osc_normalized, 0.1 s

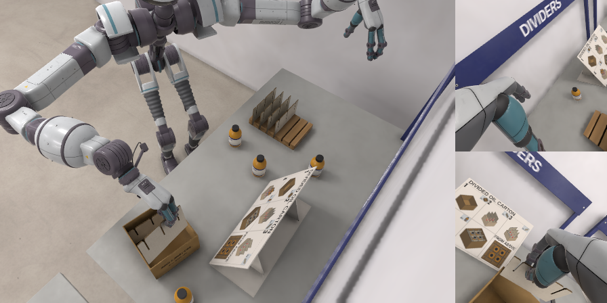R 862 -297 248, 31 6 -95, 87 39 31, 0, tips 22 48 152, 33 67 154, 9 68 154. L 633 575 440, 0 0 -100, -100 0 0, 119, tips 21 14 152, 30 -130 154, 6 -130 154. Base. Camera 1318 -330 1213, -51 27 -82, 46 89 1

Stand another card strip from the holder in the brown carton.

[0.001, 0.000, -0.006, 0.000, 0.000, 0.000, 1.00, 0.000, 0.000, 0.000, 0.000, 0.000, 0.000, 0.000, 0.000, 0.000, 0.000, 0.000, 0.000, 0.000, 0.000, 0.000, -1.00, 0.000, 0.000, 0.000, 0.000, 0.000, 0.000, 0.000, 0.000, 0.000, 0.000, 0.000, 0.000]
